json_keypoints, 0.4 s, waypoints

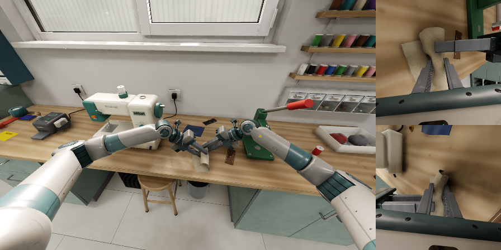R 653 -31 42, 8 70 -71, 1 -71 -71, 23. L 611 -14 46, 15 -70 -70, 0 -71 71, 29. Base. Camera 142 10 589, 79 9 -61, 11 -99 0
{"right": {"points": [643.0, -115.1, 126.5, 652.5, -15.5, 56.8, 652.7, -46.0, 26.6]}, "left": {"points": [592.9, 70.3, 129.7, 610.7, -30.9, 63.1, 610.6, 3.6, 28.5]}, "base": [0.0, 0.0, 0.000]}

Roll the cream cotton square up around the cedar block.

{"right": {"points": [642.9, -113.7, 127.4, 652.5, -15.5, 56.5, 652.6, -42.2, 29.6]}, "left": {"points": [592.3, 73.0, 133.2, 610.0, -33.1, 71.5, 609.8, 11.3, 27.0]}, "base": [0.0, -0.1, 0.000]}
